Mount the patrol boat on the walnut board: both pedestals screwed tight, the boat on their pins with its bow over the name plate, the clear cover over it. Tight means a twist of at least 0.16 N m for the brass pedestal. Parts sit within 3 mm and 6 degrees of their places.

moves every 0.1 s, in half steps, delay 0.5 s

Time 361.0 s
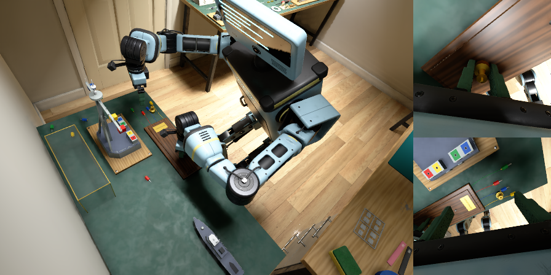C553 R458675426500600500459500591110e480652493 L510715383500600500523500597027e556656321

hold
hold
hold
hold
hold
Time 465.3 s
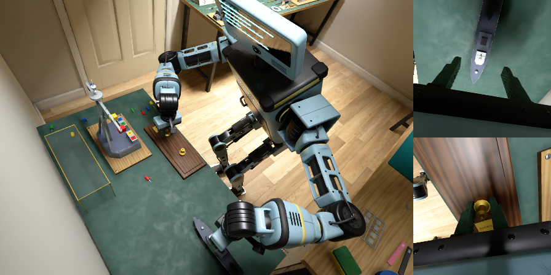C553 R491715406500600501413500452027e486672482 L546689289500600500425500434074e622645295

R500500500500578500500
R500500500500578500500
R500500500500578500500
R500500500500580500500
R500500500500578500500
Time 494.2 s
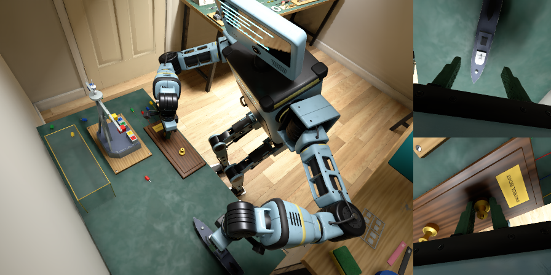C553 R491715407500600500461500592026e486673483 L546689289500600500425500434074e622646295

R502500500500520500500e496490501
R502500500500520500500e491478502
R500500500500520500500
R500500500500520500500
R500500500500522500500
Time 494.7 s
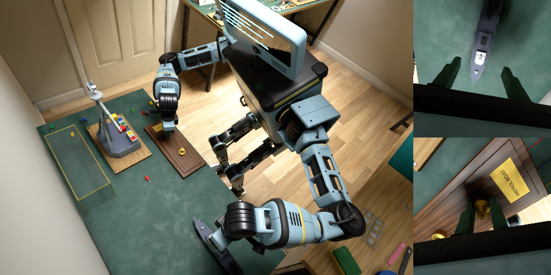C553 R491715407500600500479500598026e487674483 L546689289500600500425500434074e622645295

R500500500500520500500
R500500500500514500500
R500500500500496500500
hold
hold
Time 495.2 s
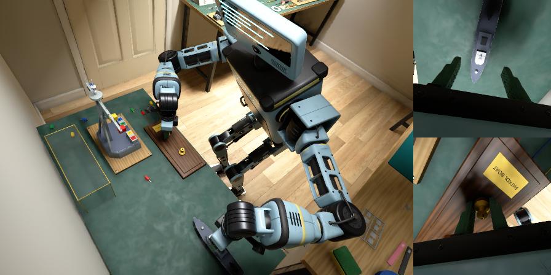C553 R491715407500600500498500600026e486672483 L546689289500600500425500434074e622645295

hold
hold
R500500500500502500500
R500500500500506500500
R500500500500510500500
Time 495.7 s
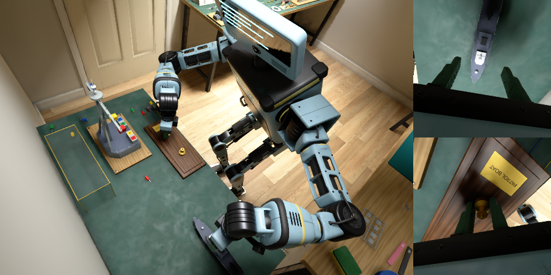C553 R491715407500600500505500600026e486672483 L546689289500600500425500434074e622645295

R500500500500510500500
R500500500500510500500
R500500500500510500500
R500500500500510500500
R500500500500510500500
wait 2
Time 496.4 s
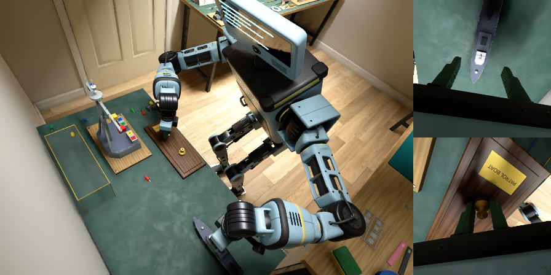C553 R491715407500600500510500600026e486673483 L546689289500600500425500434074e622645295

R500500500500502500528
hold
hold
hold
R500498500
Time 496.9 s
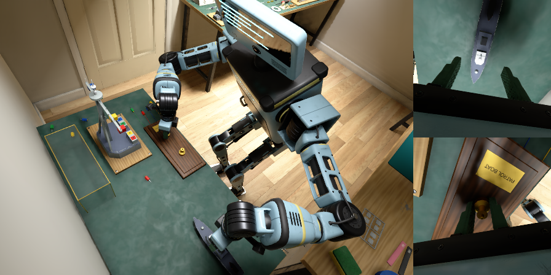C553 R491715407500600500517500599026e486673483 L546689289500600500425500434074e622645295

R500486500
R500472500e490470500
R500458502e484452501
R499448504e483446503
R500444512500494500500e484444511
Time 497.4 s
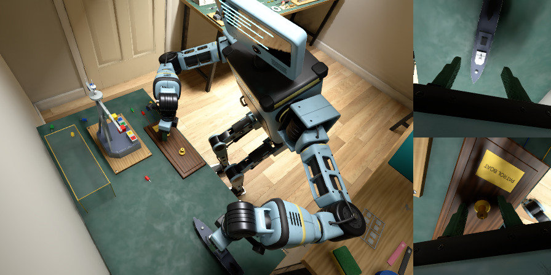C553 R491715407500600500517500598054e486673483 L546689289500600500425500434074e622645295

R500448522500488500500e486450522
R499460540500478498500e489454539
R496470554500470498503e492464555
R493480562500470502500e496478562
R494490564499472504503e500488565
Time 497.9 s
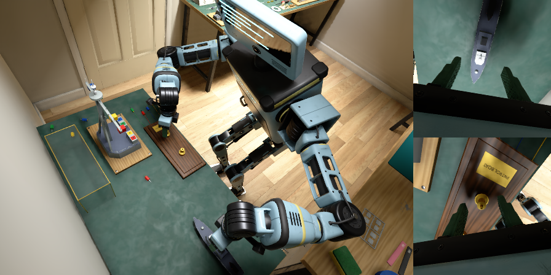C553 R491707407499600500518500598054e483665483 L546689289500600500425500434074e622645295

R491498568499474508500
R491508570496476511504
R491514572493478515500
R489516571493480515504
R491514572495478513500
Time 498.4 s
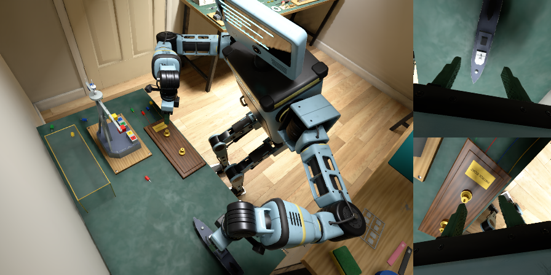C553 R490696419499600499496501600057e481654495 L546689289500600500425500434074e622645295

R491512572495478513504
R491514572493478515500
R493514570493478515504
R493514570493480513500
R491514570493480513504
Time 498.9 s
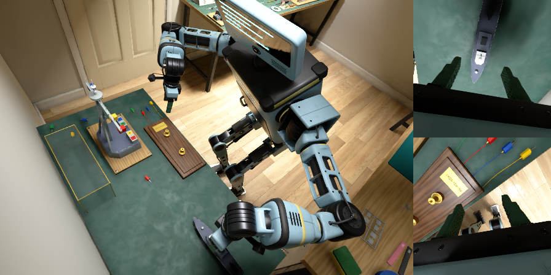C553 R487698438488599493474504596068e484654518 L546689289500600500425500434074e622646295

R491514570495478515500
R491514572495478515504
R491514572493478515500
R491514570493478515504
R498514563493480515500
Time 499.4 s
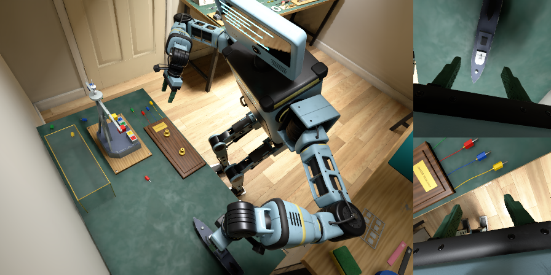C553 R484702458477596483453504588076e498653544 L546689289500600500425500434074e622646295

R503514551489482514504
R512518535483484515500
R519520520479486516504e569472525
R524518511475488516500e560478517
R527518509475490516504e553486512
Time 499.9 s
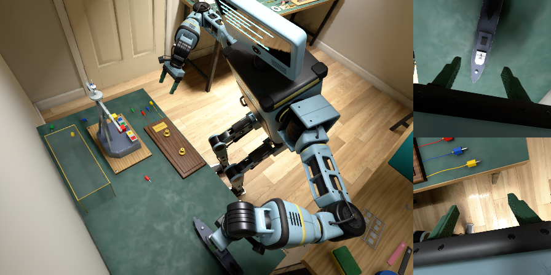C553 R482706477469591472435501576088e522645565 L546689289500600500425500434074e622646295

R529518507475490516500
R528516505472488517504
R529518506473488515500
R531518506475488516504
R531518506475488516500
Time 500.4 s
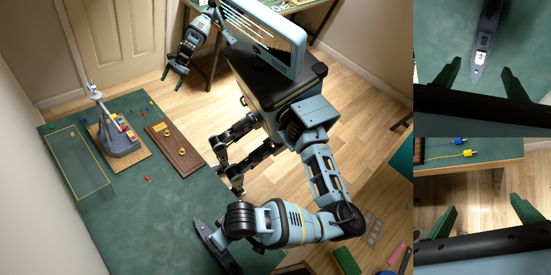C553 R485711486461579452425503566096e541636574 L546689289500600500425500434074e622645295

R531518506475488516500
R531518508475488516500
R531516508475488516500
R535518507473486515500
R535518507473486515500e444502496
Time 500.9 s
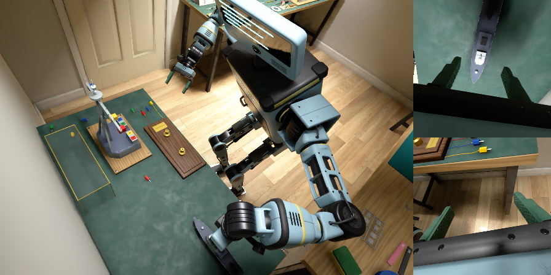C553 R494716488457558431417506556108e554638576 L546689289500600500425500434074e622645295

R533516508475488516500e389486485
R528518511476490518500e372498478
R527516509477490516500e390518469
R525512507477492514500e411530467
R519506506482494511500
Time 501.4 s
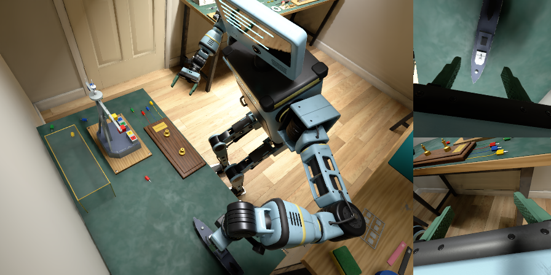C553 R502721490460532414410505544108e560647577 L546689289500600500425500434074e622645295

R515506505488494508500
hold
hold
R500500500498500500500
hold
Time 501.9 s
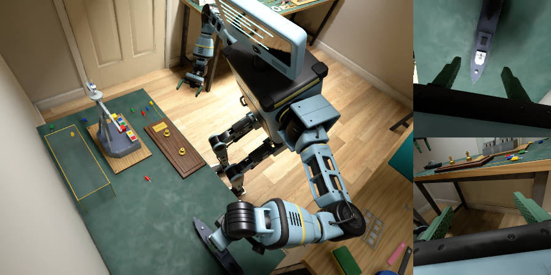C553 R511725493466506406406500534108e531649570 L546689289500600500425500434074e622645295

hold
L500508500
L502520500
L502530500
L500538500500500500497
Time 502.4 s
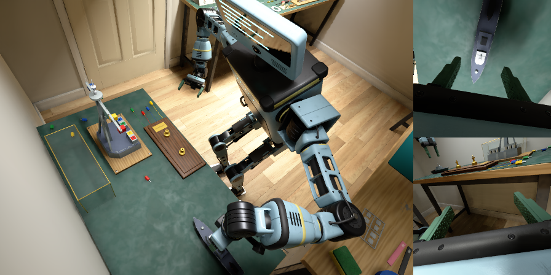C553 R513726493468500405405499532108e526652567 L546689289500600500425500434074e622645295

L500544500
L500548500
L502552498
L502552498500500500496
L502552500
